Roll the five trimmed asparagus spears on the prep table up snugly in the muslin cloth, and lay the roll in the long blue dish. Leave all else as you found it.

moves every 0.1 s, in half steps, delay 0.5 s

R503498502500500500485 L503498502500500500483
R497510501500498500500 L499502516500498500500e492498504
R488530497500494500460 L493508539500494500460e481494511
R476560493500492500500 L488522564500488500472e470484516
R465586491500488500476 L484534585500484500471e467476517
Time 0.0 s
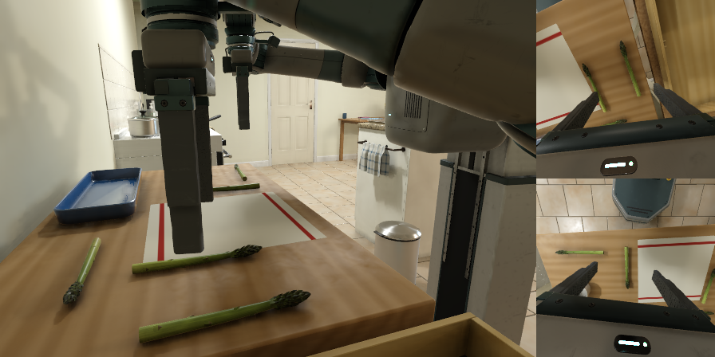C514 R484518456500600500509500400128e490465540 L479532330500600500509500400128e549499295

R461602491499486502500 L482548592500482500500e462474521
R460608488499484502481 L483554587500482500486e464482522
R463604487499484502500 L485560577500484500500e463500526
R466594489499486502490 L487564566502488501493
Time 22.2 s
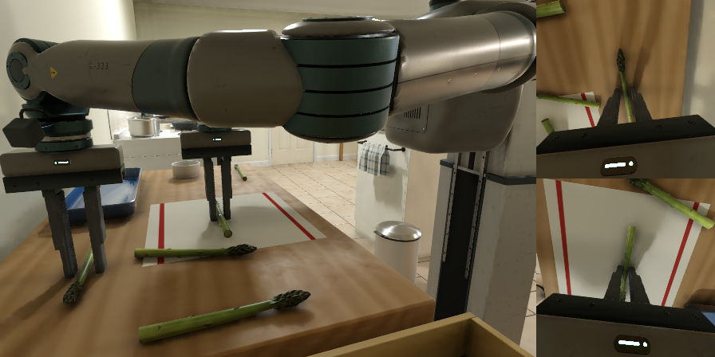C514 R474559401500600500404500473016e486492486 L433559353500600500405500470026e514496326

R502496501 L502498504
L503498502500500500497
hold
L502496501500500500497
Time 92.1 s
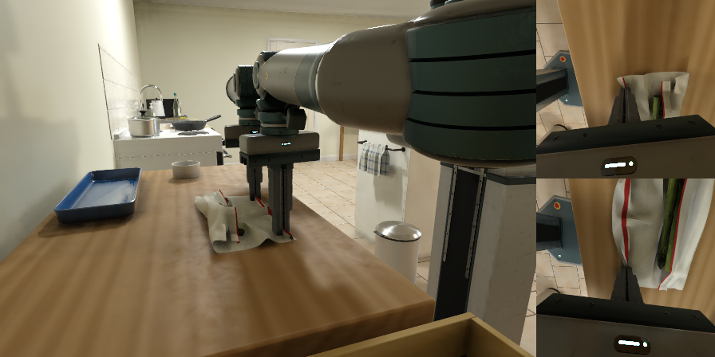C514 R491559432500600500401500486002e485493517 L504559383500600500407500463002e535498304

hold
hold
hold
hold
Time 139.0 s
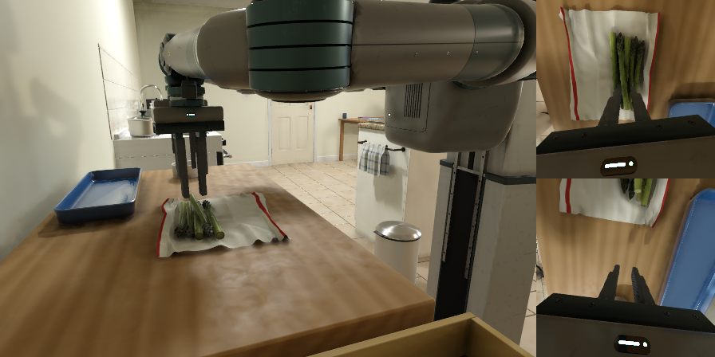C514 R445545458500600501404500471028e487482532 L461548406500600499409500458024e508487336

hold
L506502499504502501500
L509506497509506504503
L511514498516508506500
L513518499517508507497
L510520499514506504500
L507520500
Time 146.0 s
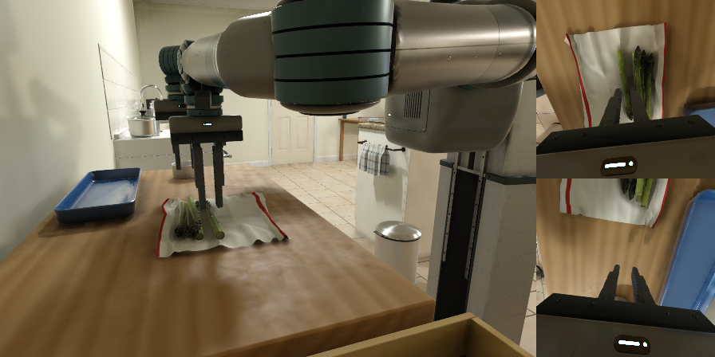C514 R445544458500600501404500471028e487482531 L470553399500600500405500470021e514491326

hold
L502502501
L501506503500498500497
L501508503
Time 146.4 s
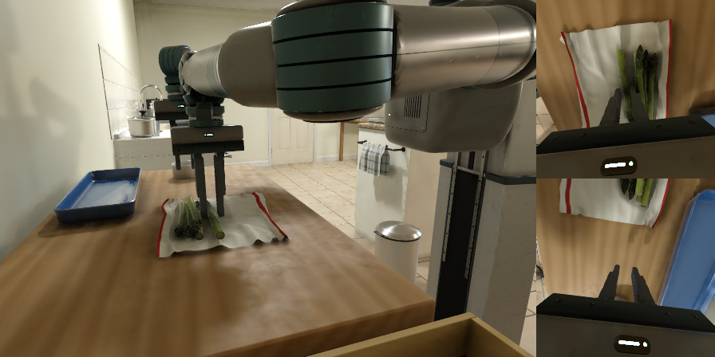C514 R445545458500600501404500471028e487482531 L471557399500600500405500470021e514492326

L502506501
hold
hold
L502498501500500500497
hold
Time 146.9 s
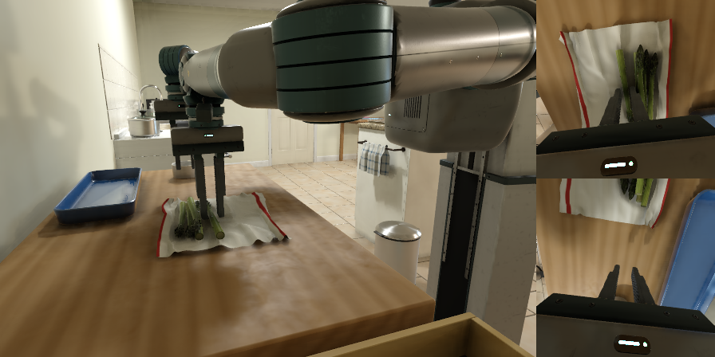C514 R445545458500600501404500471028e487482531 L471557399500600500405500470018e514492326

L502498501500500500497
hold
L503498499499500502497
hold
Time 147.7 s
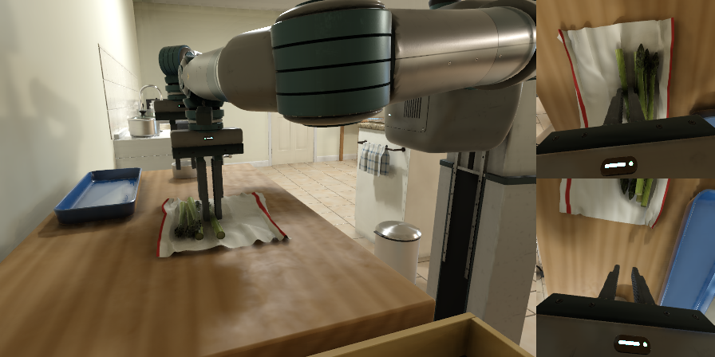C514 R445545458500600501404500471028e487482531 L470558399501600500405501469012e514493326

L505490503
L505482503
L503476502
L500468500500502500500
L496464499
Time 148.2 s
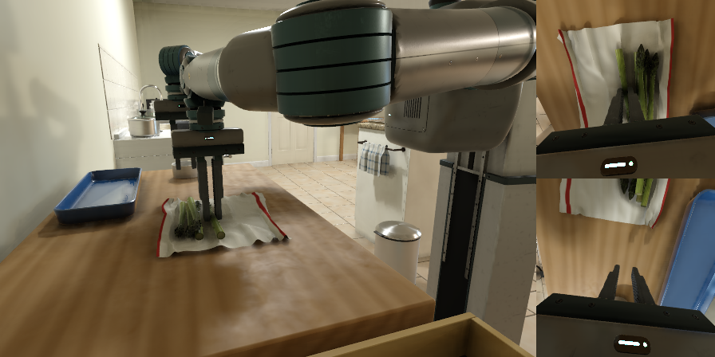C514 R445545458500600501404500471028e487482531 L471558399500600500405500469011e514493326

L489464498
L482466498500504500500
L474474495500506500500
L467484492500508500500
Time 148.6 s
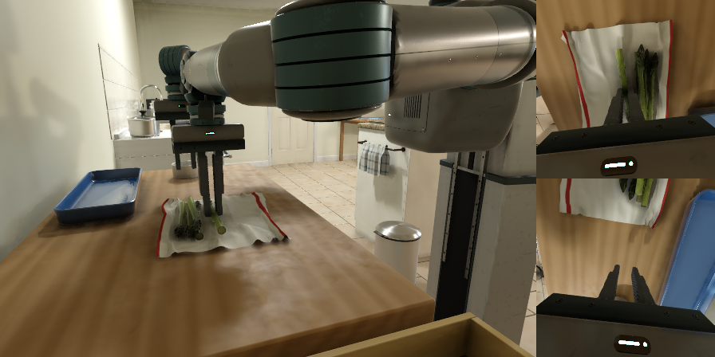C514 R445545458500600501404500471028e487482531 L471555399500600499405500469011e514492326

L462492492500508500500
L461496491500510500500
L467496492
L473498494500506500500
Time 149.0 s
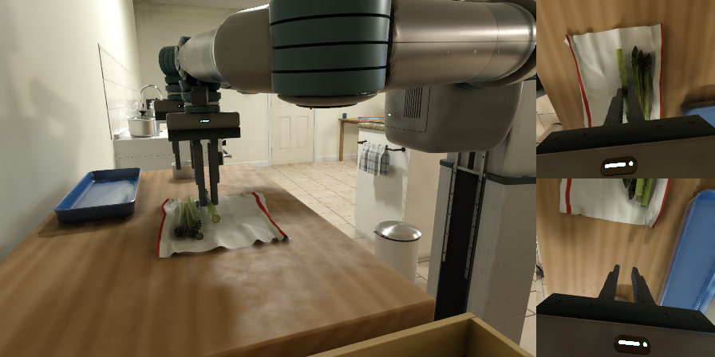C514 R445545458500600501404500471028e487482531 L468550399500600500404500471011e513489327

L481502497
L487506498
L493508500
L497506501
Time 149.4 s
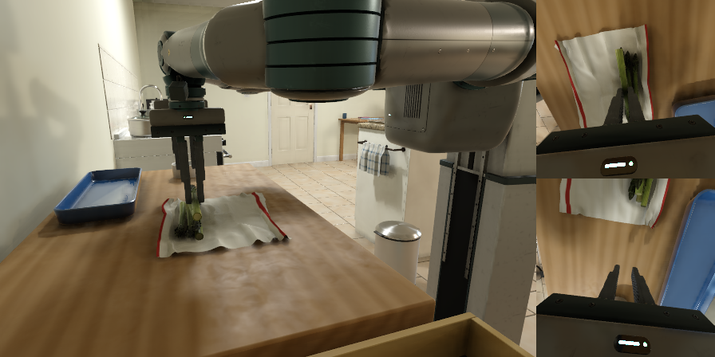C514 R445545458500600501404500471028e487482531 L462548397501600500403501476011e512487329

L499504502499500502500
hold
hold
L503498499
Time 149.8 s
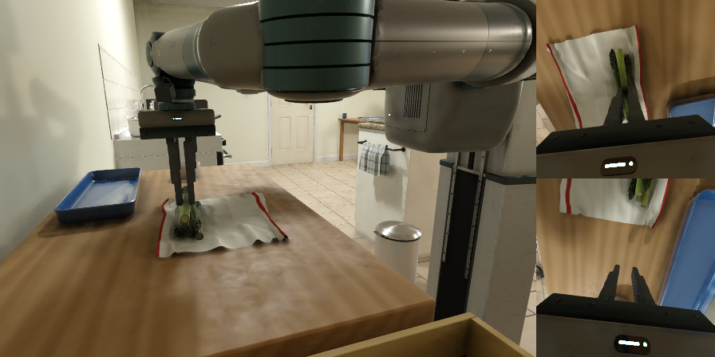C514 R445545458500600501404500471028e487482531 L458549397501600500402501478011e511488330

hold
hold
L502500501
L502502501
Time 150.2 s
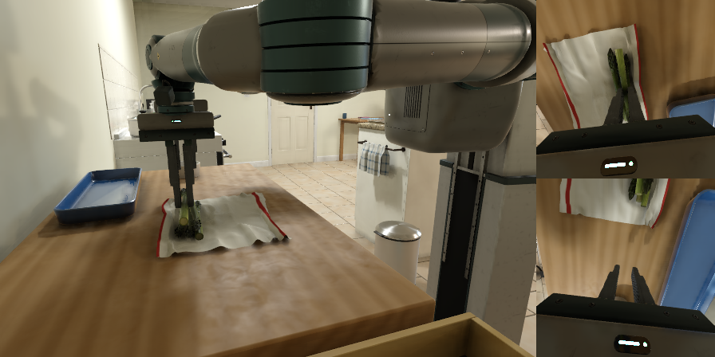C514 R445545458500600501404500471028e487482531 L458550397500600499402500478011e511488331

L502504501
L503504499
hold
L503500499500500500504
hold
L502498501500500500504
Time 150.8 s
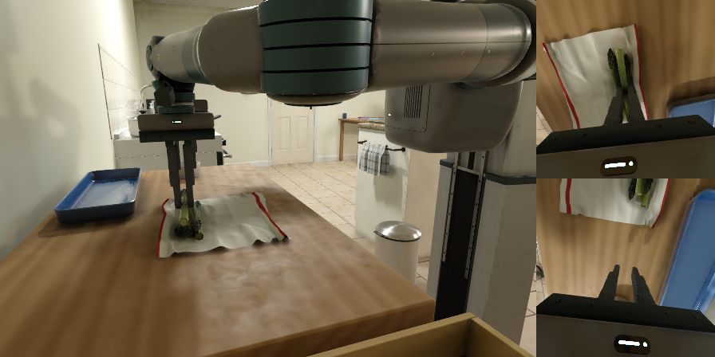C514 R445545458500600501404500471028e487482531 L458551397500600499402500478011e511488331

hold
L502494501500500500521
L503488502
L506482502
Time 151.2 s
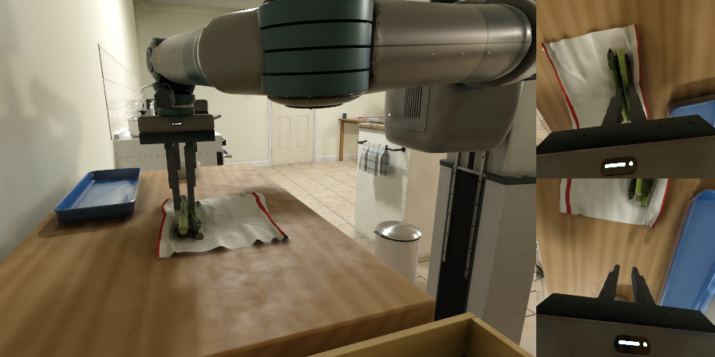C514 R445545458500600501404500471028e487482531 L458551397500600499402500478015e511489331

L506484502
hold
hold
hold
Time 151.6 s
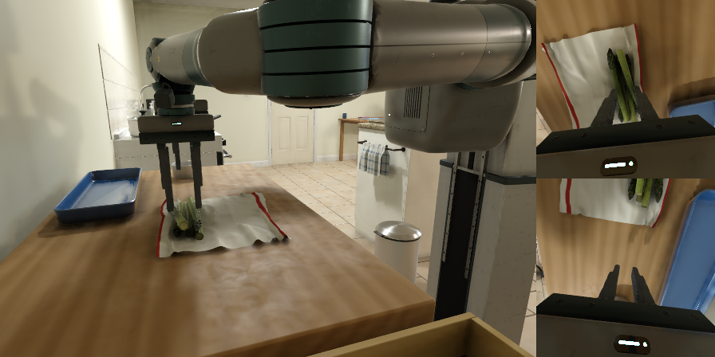C514 R445545458500600501404500471028e487482531 L458551397501600499402500478040e511489331

L502498501
L503498499500500500497
L502498489497496501500
L500498478494492498497
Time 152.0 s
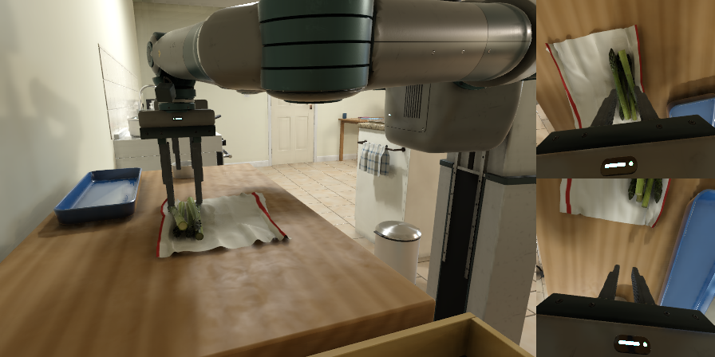C514 R445545458500600501404500471028e487482531 L458549397501600499402500478040e511488331

L499498468491488499500
L500498464488486497497
L500500464485484497500
L498502470487484498497
L499508480489488498500
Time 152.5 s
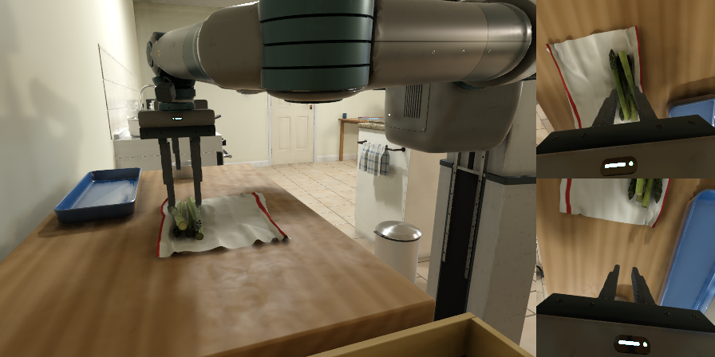C514 R445545458500600501404500471028e487482531 L458549396501600499403500477034e511488330

L499516487496492499497e494500508
L502520494e497502505
L501518496499500502497e497504505
Le497506505
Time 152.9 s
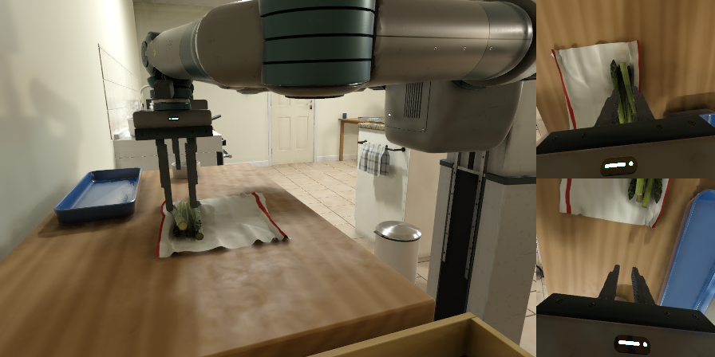C514 R445545458500600501404500471028e487482531 L458549390503600492405500469028e511487330

L503504499500500500500
hold
hold
hold
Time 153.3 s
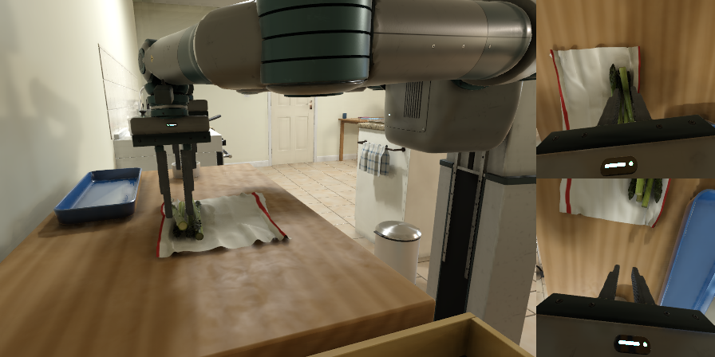C514 R445545458500600501404500471028e487482531 L458552388504599489407500465022e511486331

L499504504500500500503
L498508506500500500497
L498508506500500500497
hold
L502500501500500500497
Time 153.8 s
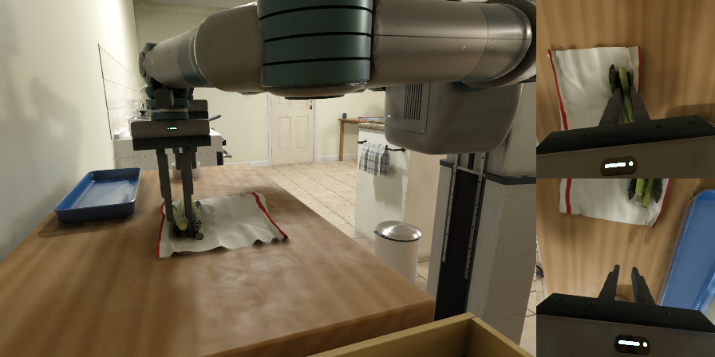C514 R445545458500600501404500471028e487483531 L458553388504599489406500465022e511487330

hold
hold
L502498501499500502497
hold
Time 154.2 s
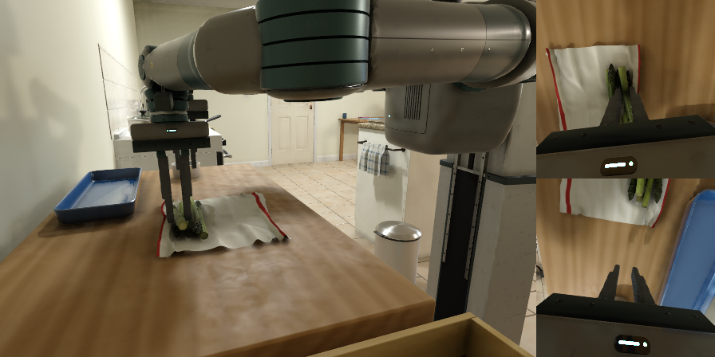C514 R445545458500600501404500471028e487483531 L457554388504599489406500465020e510488331

L502498501500500500497
hold
hold
hold
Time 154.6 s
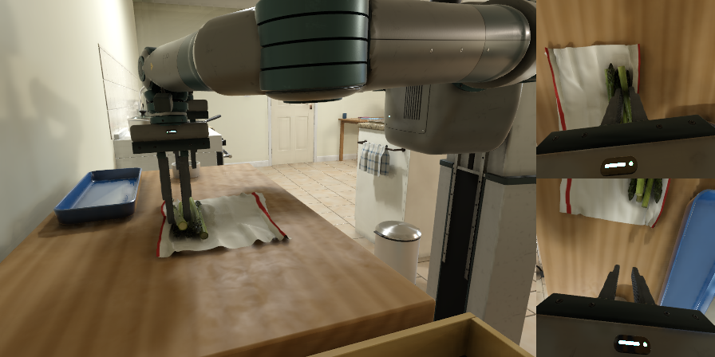C514 R445545458500600501404500471028e487483531 L457555388504599489406500465017e510488331

L503496499503500502500
L503494499506500502500
L503490499509500504500
L503488499514500504500
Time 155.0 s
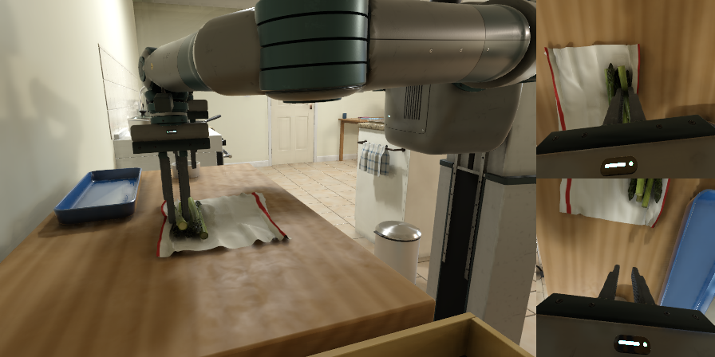C514 R445545458500600501404500471028e487483531 L457555388504599489407500465013e510488331

L502488501514502504500
L502490501514504504500
L503490502509508504500
L507492504506512502500
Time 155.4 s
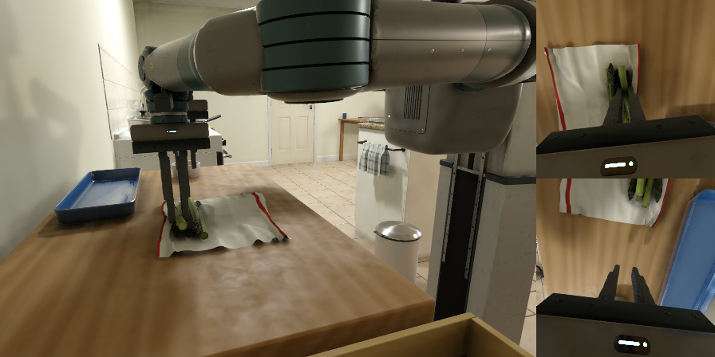C514 R445545458500600501404500471028e487483531 L457554388503599490407500465013e511488330

L508494503503514499500
L508496503500514500500
L508500503500514500500
L506500502500512500500
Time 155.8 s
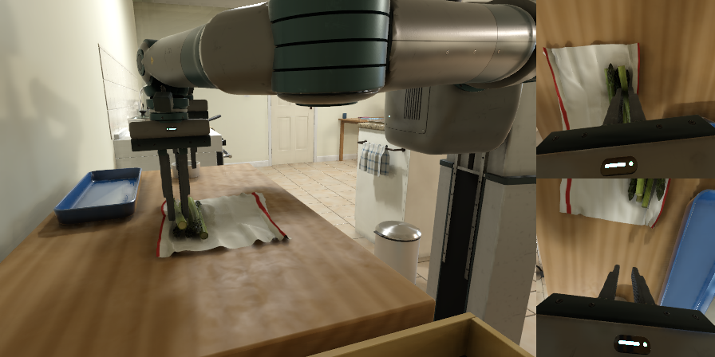C514 R445544458500600501404500471028e487483531 L457553388501600498406500465013e513488326

L506502502500510500500
hold
L503500502498504499500
hold
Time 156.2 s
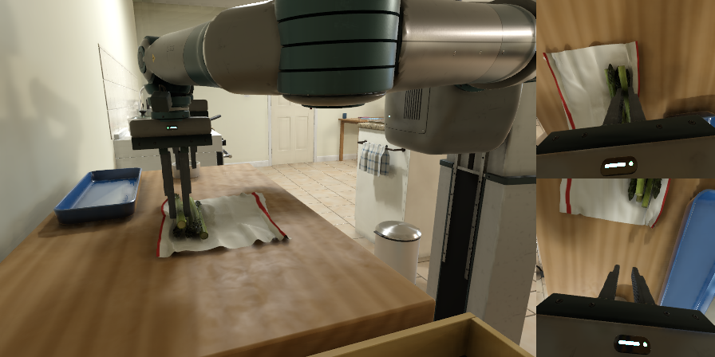C514 R445545458500600501404500471028e487483531 L458552389500600500404500472013e514489325

hold
hold
hold
L504500501
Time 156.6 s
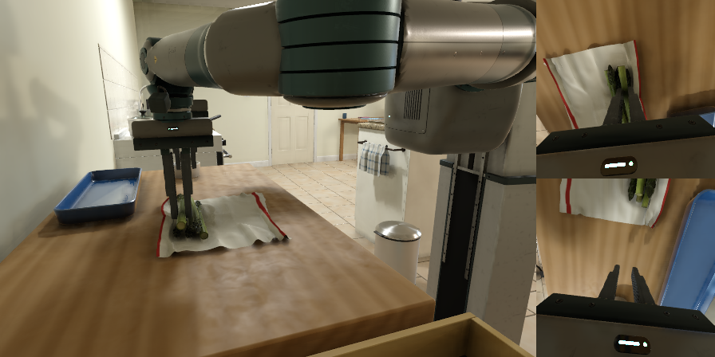C514 R445545458500600501404500471028e487483531 L458553389500600500402500478013e514489325

L504504501501502503500
L506508502
L504508501500502500500
hold
L502502501500500500504
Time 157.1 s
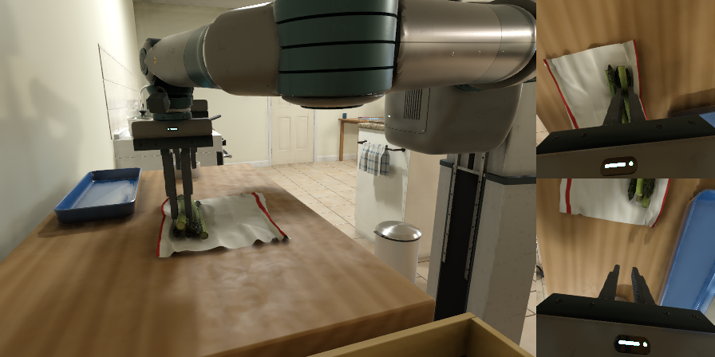C514 R445545458500600501404500471028e487483531 L458553389501600500402501479013e514489325

hold
L500498500
hold
L500496500
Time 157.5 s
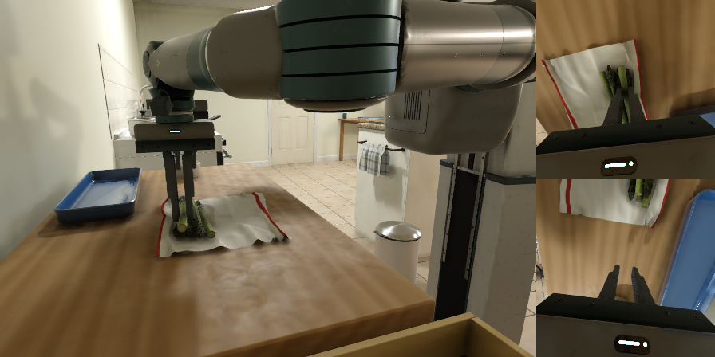C514 R445545458500600501404500471028e487483531 L459554389500600500402500480013e515490325

L500490500
L502482501500500500504
L503472499
L504468505500500500530
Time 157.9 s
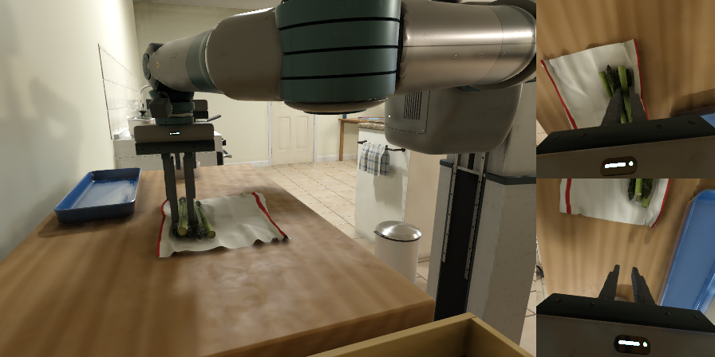C514 R445545458500600501404500471028e487483531 L459555389500600500402500480017e515490325

L504472519500498500500
L506480538500496500516
L507488550
L507494550500496500500
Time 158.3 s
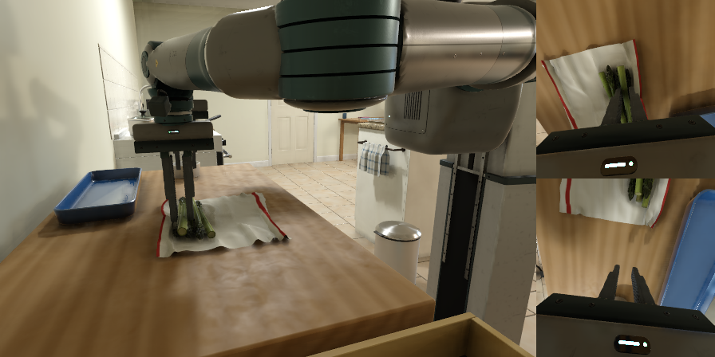C514 R445545458500600501404500471028e487483531 L459553389500600500402500480020e514489325

L507496536
L505498518
hold
hold
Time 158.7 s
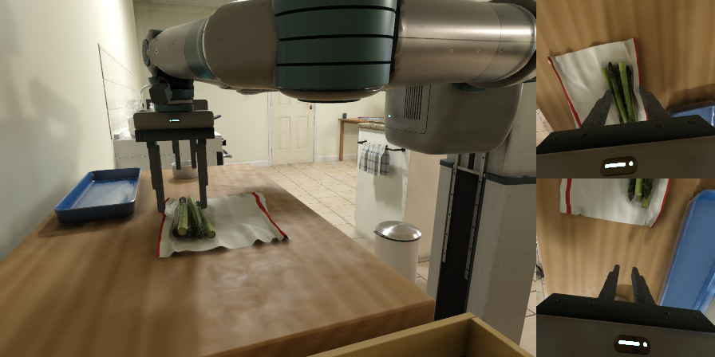C514 R445544458500600501404500471028e487483531 L459549391500600500402500479066e513487326

hold
hold
L508508496500498500504
L512518489500494500500
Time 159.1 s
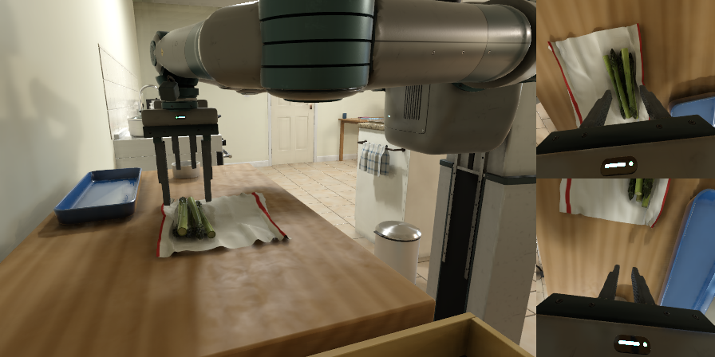C514 R445545458500600501404500471028e487483531 L459548398500600500403500478066e511487330

L514530486
L512534489
L507536493
L505532496500500500497e502514501
L504522501
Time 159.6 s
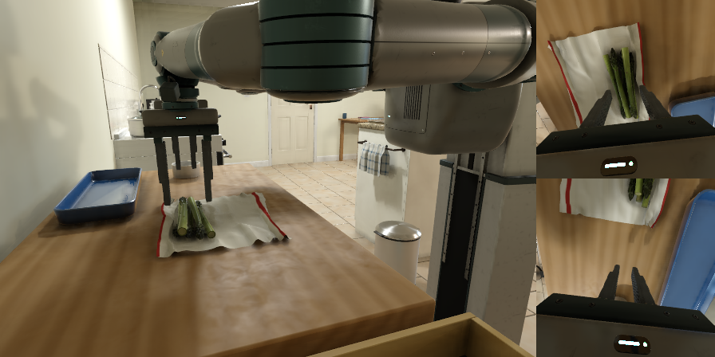C514 R445545458500600501404500471028e487483531 L460549398500600500403500477069e511488330

L504510501500500500497
hold
hold
L502498501499500502497
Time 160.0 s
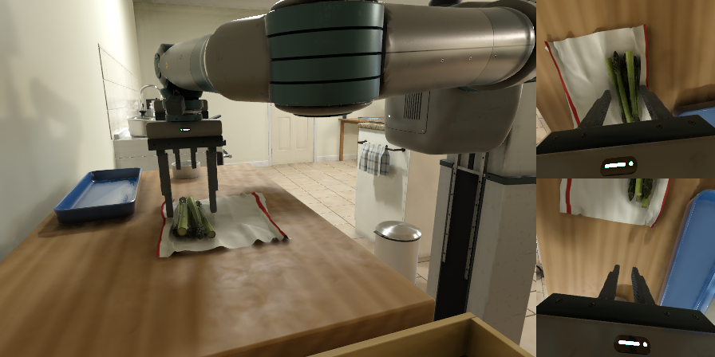C514 R445545458500600501404500471028e487483531 L461554396500600500403500475070e512491328

hold
L500498500500500500497
hold
L500498500500500500497
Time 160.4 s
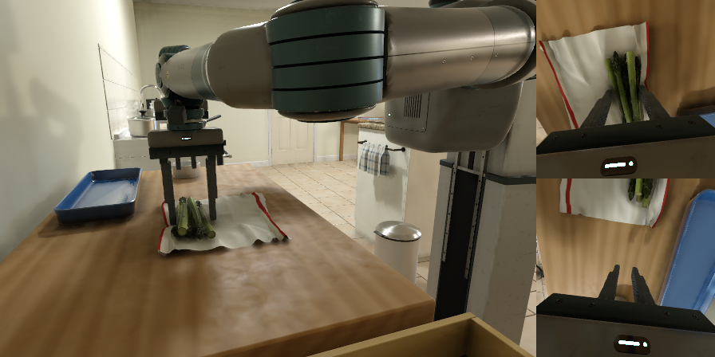C514 R445545458500600501404500471028e487482531 L462558396501600500403501475064e513492328

L497498501
L497496501500500500497
L497496498
L498498499500500500497
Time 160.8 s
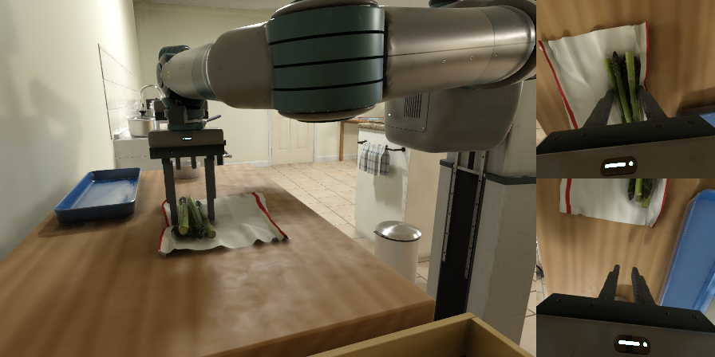C514 R445545458500600501404500471028e487482531 L462558396500600500403500475058e513492328

L498498499
L498498499500500500497
hold
hold
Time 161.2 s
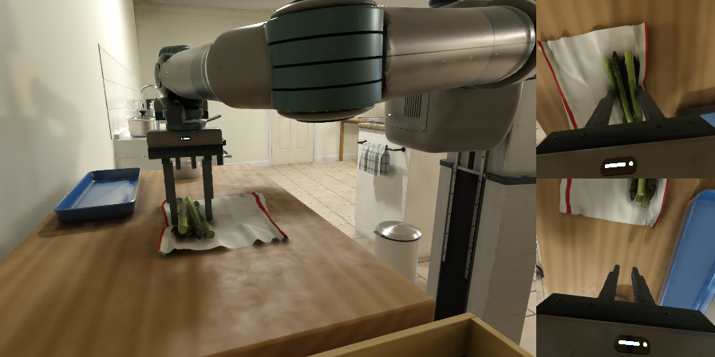C514 R445545458500600501404500471028e487482531 L461558396500600500403500475053e513492328

hold
hold
hold
hold
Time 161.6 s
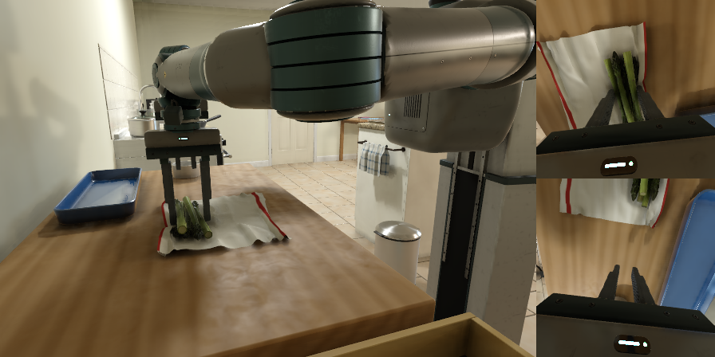C514 R445545458500600501404500471028e487482531 L460558395501600500403501475052e512492328

hold
hold
hold
hold
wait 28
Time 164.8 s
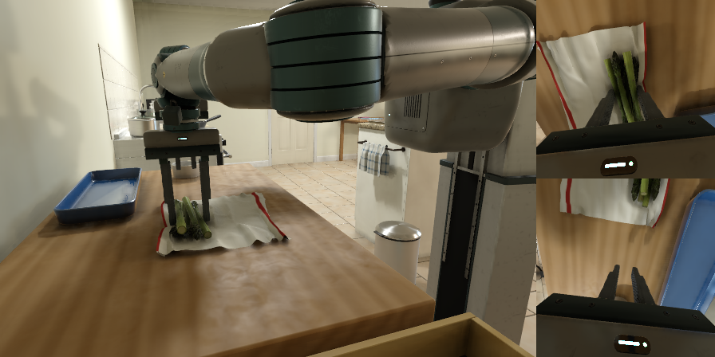C514 R445545458500600501404500471028e487482531 L460558395501600500403501475052e512492328

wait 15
L502496501499500502495
hold
L502498501500500500504
L502498501500500500500
hold
hold
hold
hold
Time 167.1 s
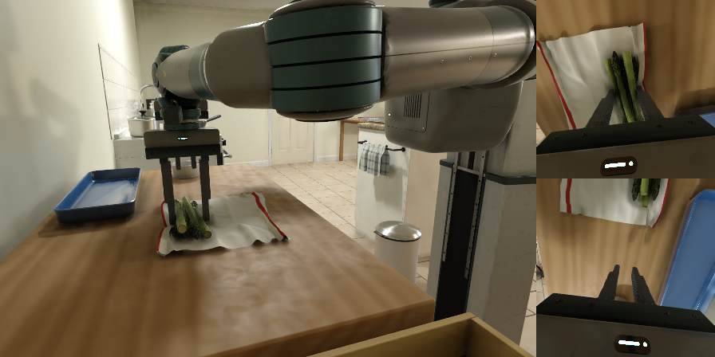C514 R445545458500600501404500471028e487482531 L460557395500600499403500475051e512492328

hold
hold
hold
hold
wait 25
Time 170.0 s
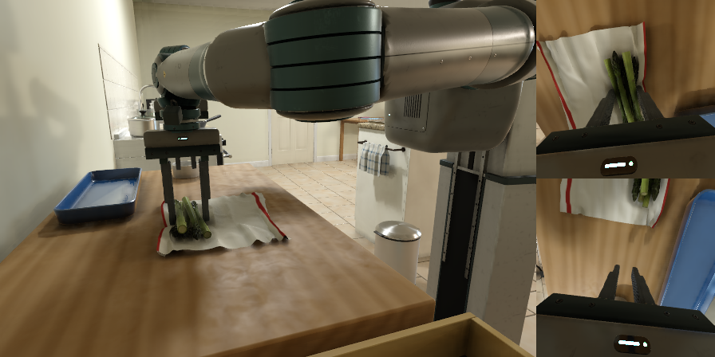C514 R445545458500600501404500471028e487482531 L460558395500600500403500475051e512492329

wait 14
L503494499
L503490499
L502488501
L502488501
L502490501
hold
hold
hold
hold
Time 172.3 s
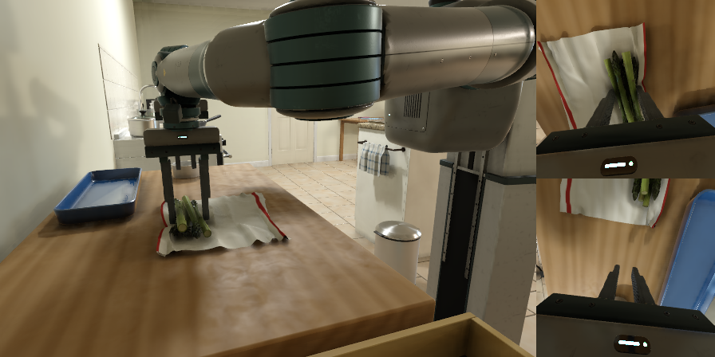C514 R445545458500600501404500471028e487482531 L460557395500600500403500475051e512491328

hold
hold
hold
hold
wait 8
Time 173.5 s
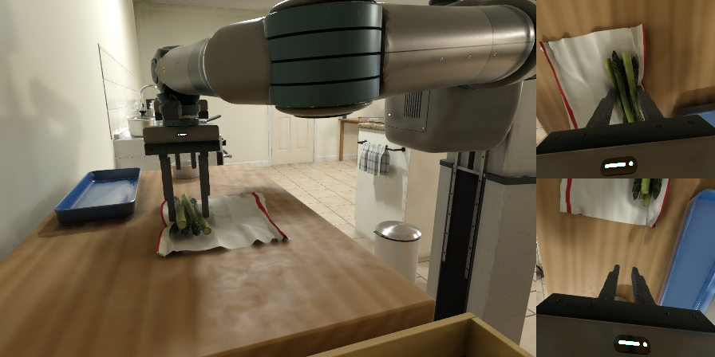C514 R445545458500600501404500471028e487482531 L460556395500600500403500475051e512491328

hold
hold
hold
hold
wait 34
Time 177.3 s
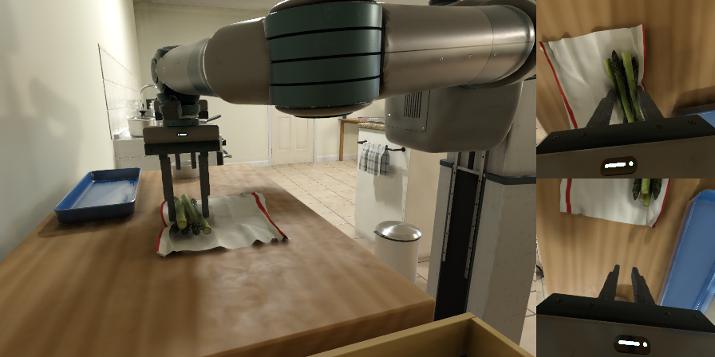C514 R445545458500600501404500471028e487482531 L460556395500600500403500475050e512491328

hold
hold
hold
hold
